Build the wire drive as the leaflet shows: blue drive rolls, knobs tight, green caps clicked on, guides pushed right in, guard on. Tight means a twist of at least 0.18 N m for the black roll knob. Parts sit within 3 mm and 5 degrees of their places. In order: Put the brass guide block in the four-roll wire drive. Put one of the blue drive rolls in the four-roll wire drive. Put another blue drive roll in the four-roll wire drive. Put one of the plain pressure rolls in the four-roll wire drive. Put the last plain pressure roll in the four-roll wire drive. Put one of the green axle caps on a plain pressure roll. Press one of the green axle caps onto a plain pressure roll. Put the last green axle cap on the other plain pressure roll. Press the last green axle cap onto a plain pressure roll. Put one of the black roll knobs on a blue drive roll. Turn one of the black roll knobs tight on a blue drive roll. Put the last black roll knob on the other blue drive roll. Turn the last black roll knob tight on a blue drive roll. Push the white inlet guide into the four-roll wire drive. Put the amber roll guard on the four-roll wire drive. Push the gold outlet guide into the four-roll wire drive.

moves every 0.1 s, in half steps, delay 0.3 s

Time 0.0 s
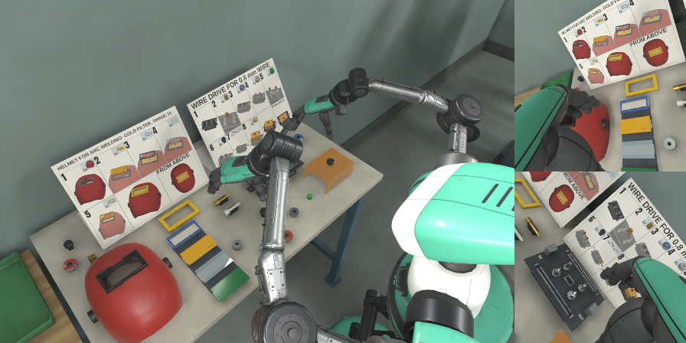C548 R543694467500600500407500538096t515488623i521606624m504606625r487607622l472604602e647673460 L491675389500600500593500462096t515512623i521394624m504394625r487393622l472396602e512662302

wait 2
L502500502502500498500
L507504508506498494500
L511506513511498489500e498504498
L517508517515496487500e499498492
L521508521519494481500e499498492
L526512524520494475500e498506494
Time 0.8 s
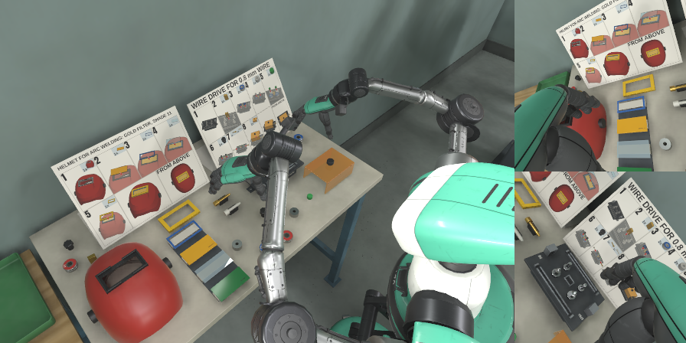C548 R543694467500600500407500538096t515488623i521606624m504606625r487607622l472604602e647672460 L492676391504600504593498463096t515512623i521394624m504394625r487393622l472396602e512663302

L530510530524492470500e498506494
L536510532528488464500e495510492
L542504535531486458500e495512488
L549498537533482452500e493510488
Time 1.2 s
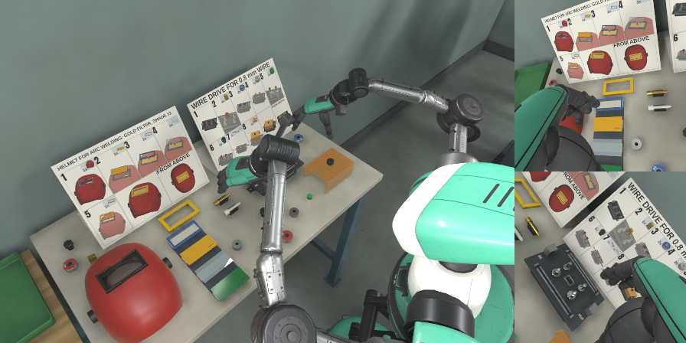C548 R543694467500600500407500538096t515488623i521606624m504606625r487607622l472604602e647673460 L498678396519596518593488466096t515512623i521394624m504394625r487393622l472396602e512663300

R502500498e498498500 L553498537532478444500e495510488
L555490536532476436500e495510486
L553482537531472428500e495510484
L550470535531470420500e495510484
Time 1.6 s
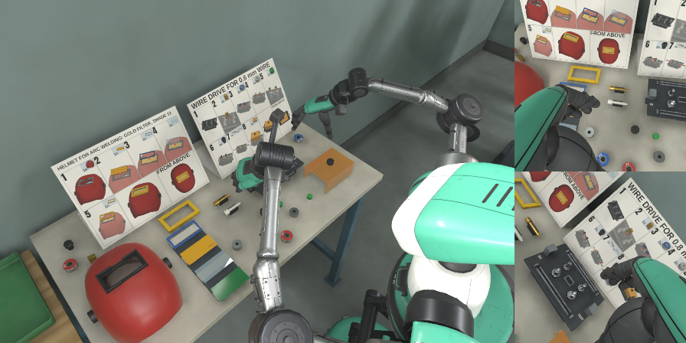C548 R543694467500600500407500538096t515488623i521606624m504606625r487607622l472604602e647672460 L508678405545579542589464473096t515512623i521394624m504394625r487393622l472396602e511665298

L546464531526466412500e495514482
L540454527524464404500e495514482
L530446524519462395500e495516482
L517442521514460385500e493520486
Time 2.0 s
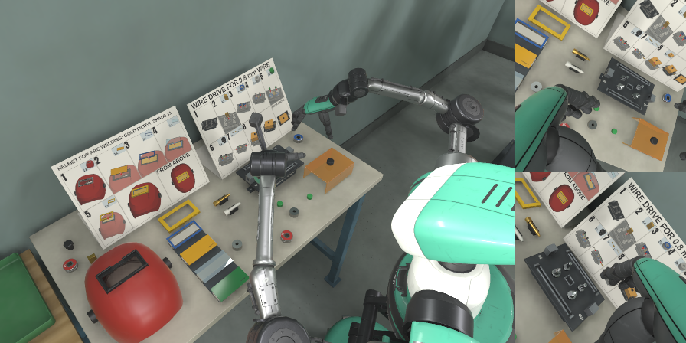C548 R543694467500600500407500538096t515488623i521606624m504606625r487607622l472604602e647673460 L520671413565536567563426478096t515512623i521394624m504394625r487393622l472396602e510667296

L503442518508460377500e495518482
L485444515503462369500e495520484
L469448514501462366500e497516482
L457474523502460372500e497512488
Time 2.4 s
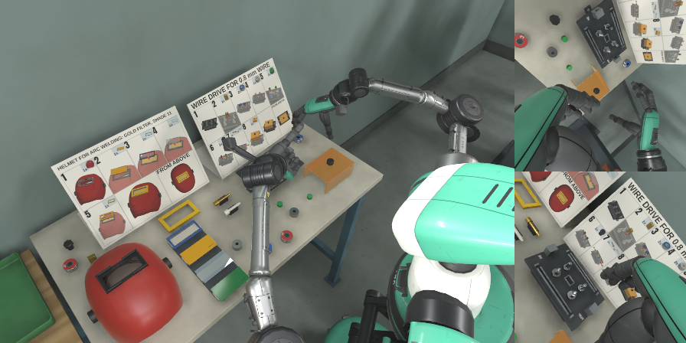C548 R543695467500600500407500538096t515488623i521606624m504606625r487607622l472604602e646673460 L523658419548480585498402479096t515512623i521394624m504394625r487393622l472396602e509670292

L452510539503458400500e498508500
L458544555506458443500e501498514
L468568558509458485500
L477574552509456515500
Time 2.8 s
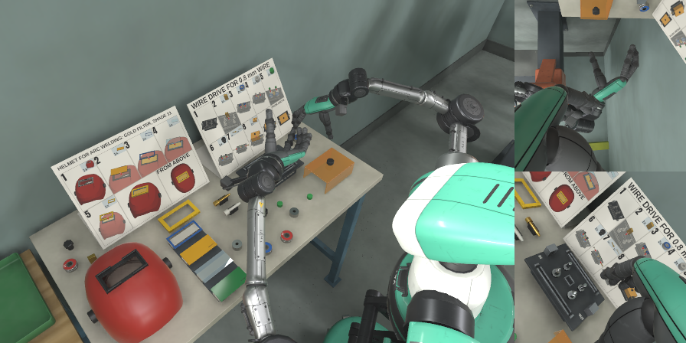C548 R543694467500600500407500538096t515488623i521606624m504606625r487607622l472604602e647673460 L514651424494459591431435466096t515512623i521394624m504394625r487393622l472396602e509672291

L483564539512456529500
L484536525518458529500
L481502511526458522500e512470535
L478466501533458516500e516466537
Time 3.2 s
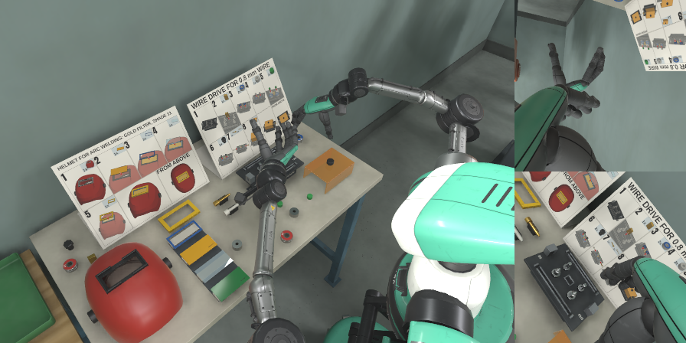C548 R543694467500600500407500538096t515488623i521606624m504606625r487607622l472604602e647673460 L507664434468452582445439443096t515512623i521394624m504394625r487393622l472396602e509669297

L479436489541458509500e518464535
L482422477546460503500e520464535
L482420463550460499500e520468533
L476418447553460488500e520470529
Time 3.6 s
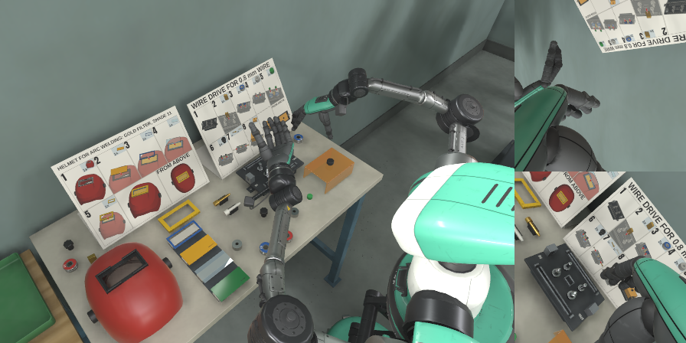C548 R543694467500600500407500538096t515488623i521606624m504606625r487607622l472604602e647672460 L501658434453432557472450418096t515512623i521394624m504394625r487393622l472396602e512664304

L463418426558458472500e517474521
L446430405563458450500e515474509
L435450390566460432500e510478497
L438476388563464424500e507478487
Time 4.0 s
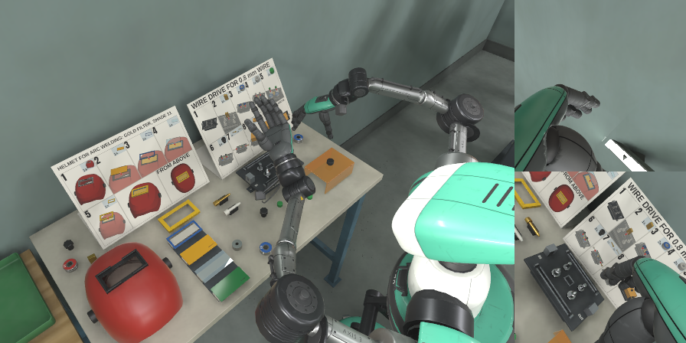C548 R543694467500600500407500538096t515488623i521606624m504606625r487607622l472604602e647673460 L495642423436425515495485401096t515512623i521394624m504394625r487393622l472396602e516658309

L451502395557468422500e505482486
L468518408551470424500e503488488
L479534425549474425500e501492488
L486550445549480427500e497500490
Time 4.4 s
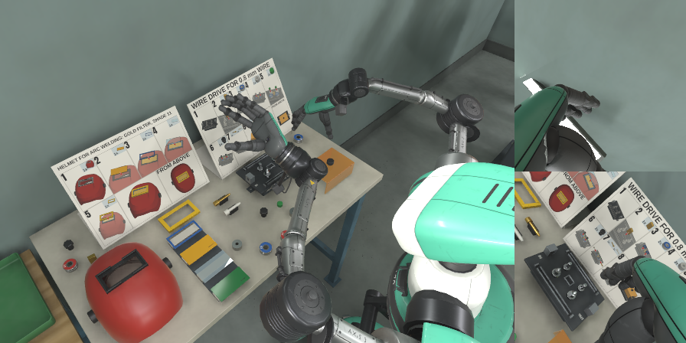C548 R543694467500600500407500538096t515488623i521606624m504606625r487607622l472604602e647673460 L482638399410469471523523405096t515512623i521394624m504394625r487393622l472396602e517653307

L492558462549484429500e495504490
L497566478550488431500e492514495
L499564488552488432500e489518493
L506562498550486435500e489518493
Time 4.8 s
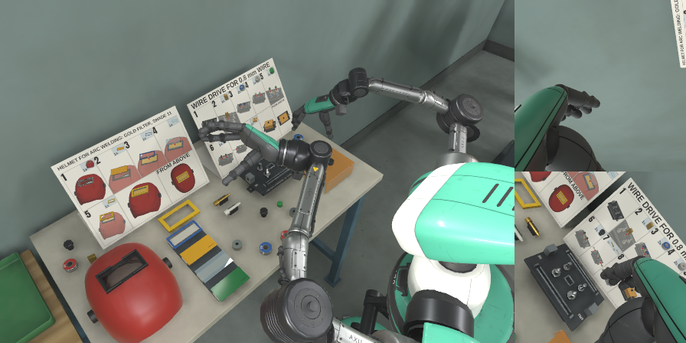C548 R543694467500600500407500538096t515488623i521606624m504606625r487607622l472604602e647673460 L478650386414529457551534421096t515512623i521394624m504394625r487393622l472396602e517653305

L512554503546486439500e492514497
L516546505542484443500e492516495
L518540505539484447500e492516497
L518530505535484452500e493512492
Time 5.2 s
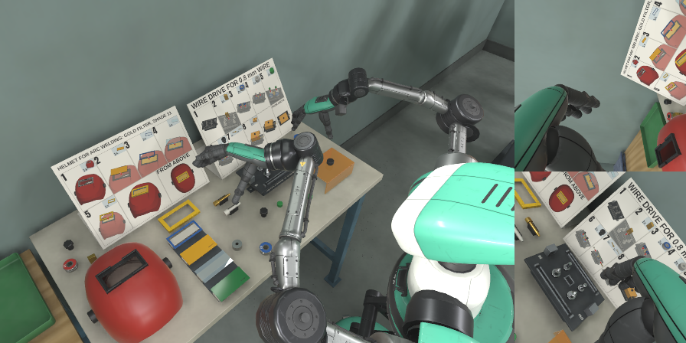C548 R543694467500600500407500538096t515488623i521606624m504606625r487607622l472604602e647672460 L480665386443576470573530438096t515512623i521394624m504394625r487393622l472396602e515656303

L520522507529486458500e493514492
L520516505526486462500e494514494
L518512505520488469500e496510494
L514510503516490473500e496510494
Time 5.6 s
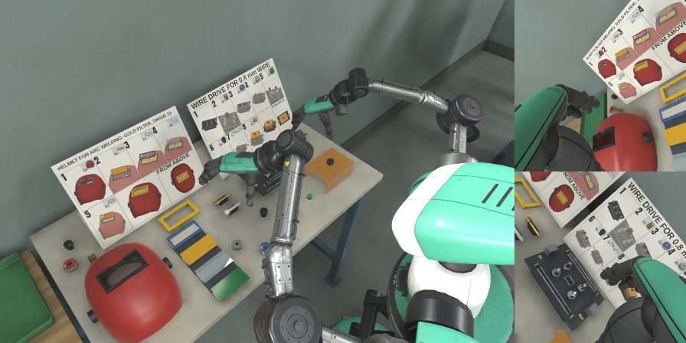C548 R543694467500600500407500538096t515488623i521606624m504606625r487607622l472604602e647673460 L485672388476596487587515453096t515512623i521394624m504394625r487393622l472396602e513660302

L512506503511492479500e498506498
L510502501509494485500
L506500502505496492500
L502500500
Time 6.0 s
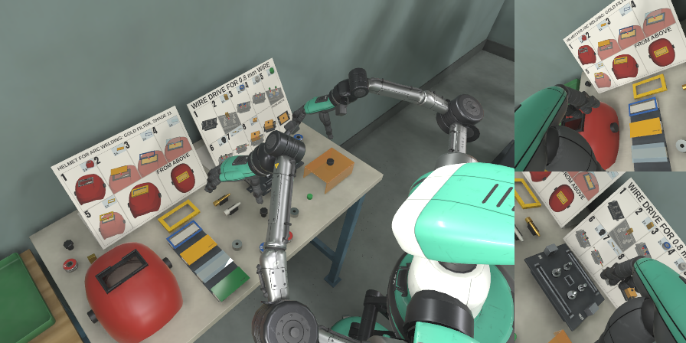C548 R543694467500600500407500538096t515488623i521606624m504606625r487607622l472604602e647673460 L490675389496600498592503461096t515512623i521394624m504394625r487393622l472396602e513661301

hold
hold
hold
B502502497
B507505491
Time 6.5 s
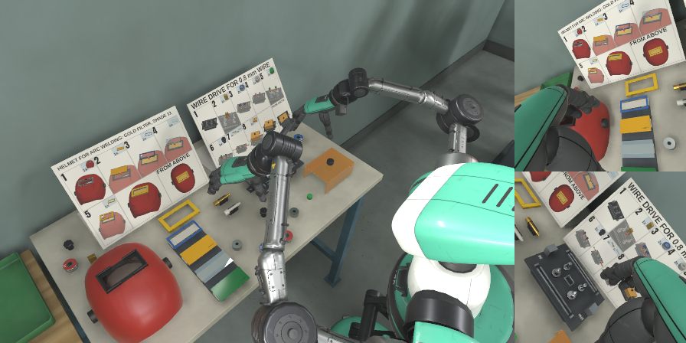C548 R543694467500600500407500538096t515488623i521606624m504606625r487607622l472604602e647673460 L491675389500600500593500462096t515512623i521394624m504394625r487393622l472396602e512662301

B513510482
B518515474
B524519467
B529523460
B534526454
